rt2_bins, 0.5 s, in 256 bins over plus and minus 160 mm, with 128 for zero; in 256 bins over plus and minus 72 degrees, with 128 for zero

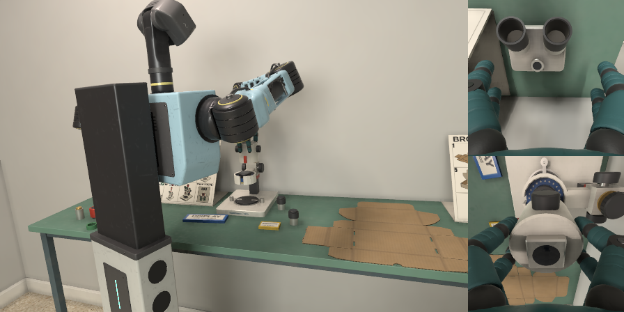R 482 52 1028, 1 -1 -100, 95 33 1, 60, tips 19 -38 131, 19 38 131, -19 38 131, -19 -37 131. L 306 709 898, 0 0 -100, -34 94 0, 112, tips 18 66 131, 19 -66 131, -19 -66 131, -19 67 131. Base. Camera -534 -733 1262, 75 63 -20, 63 -77 -7

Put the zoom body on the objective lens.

0 126 133 112 128 128 128 151 128 128 128 129 128 128 129 128 128 129 128 128 128 128 128 128 128 128 0 128 128 128 128 128 128 128 128 128 128 128 128 128 128 128
